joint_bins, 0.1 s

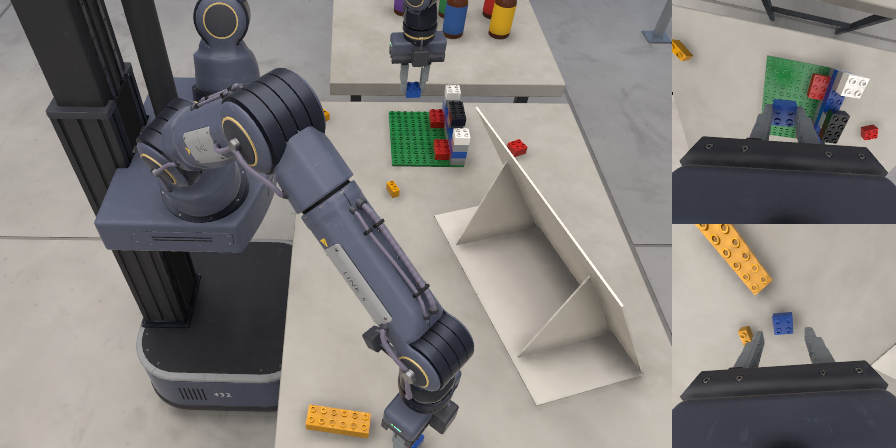R joints 33 40 -17 73 -4 54 -4, 429 -573 58, 0 0 -100, 63 77 0, 56. L joints 7 35 20 101 -39 57 -50, 468 171 121, 0 1 -100, 100 9 0, 30. Torso joints 454. Base. Camera 328 -894 851, -2 67 -75, 100 3 0

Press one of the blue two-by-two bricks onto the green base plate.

128 128 128 128 128 128 128 131 128 134 124 132 121 117 130 0 128 128 128 128
